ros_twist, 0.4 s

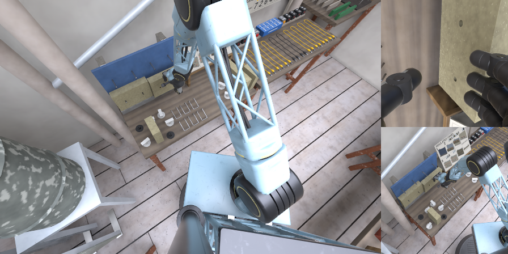R 657 418 208, 38 34 -86, 65 56 51, 58, tips 0 -42 176, 30 39 178, 0 39 178, -30 39 178. Base. Camera 0 211 1015, 41 6 -91, 14 -99 0

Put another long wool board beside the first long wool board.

twist: {linear: {x: 0.007, y: 0.007, z: -0.181}, angular: {x: 0.14, y: -0.16, z: 0.00}}
gripper: {position: 0.059}
thumb: {thumb_x: 0.000, thumb_y: 0.000, thumb_z: 0.000}
index: {index_x: 0.000, index_y: 0.000, index_z: 0.000}
middle: {middle_x: 0.000, middle_y: 0.000, middle_z: 0.000}
ring: {ring_x: 0.000, ring_y: 0.000, ring_z: 0.000}
cmd_vel: {linear: {x: 0.000, y: 0.000}, angular: {z: 0.000}}
